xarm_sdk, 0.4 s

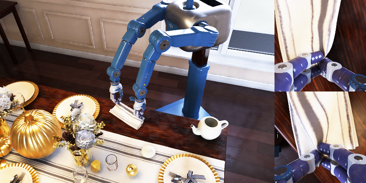R 620 20 50, 3 17 -98, 98 18 6, 0, tips 0 -6 147, 12 5 148, -12 6 148. L 543 209 48, 2 1 -100, -93 -35 -2, 0, tips 0 7 147, 12 -4 147, -12 -4 148. Camera 1003 1125 1220, -32 -66 -68, -89 46 -2
right.set_servo_cartesian([620.0, 19.8, 50.1, 176.6, -9.5, 101.0])
right.set_gripper_position(0)
right.move_thumb(0.0, -5.7, 146.8)
right.move_index(11.5, 4.7, 147.6)
right.move_middle(-11.5, 5.8, 147.8)
left.set_servo_cartesian([542.7, 209.0, 48.0, -178.8, 0.1, -69.2])
left.set_gripper_position(0)
left.move_thumb(0.0, 6.9, 146.5)
left.move_index(11.5, -4.0, 147.3)
left.move_middle(-11.5, -4.2, 147.9)

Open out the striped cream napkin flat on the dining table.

right.set_servo_cartesian([619.9, 19.5, 50.4, 176.6, -9.5, 100.9])
right.move_thumb(0.0, 10.1, 138.8)
right.move_index(11.5, -7.8, 141.9)
right.move_middle(-11.5, -7.1, 142.1)
left.set_servo_cartesian([542.7, 209.3, 31.5, -178.8, 0.1, -69.2])
left.move_thumb(0.0, -9.2, 138.7)
left.move_index(11.5, 8.1, 141.7)
left.move_middle(-11.5, 9.5, 141.0)
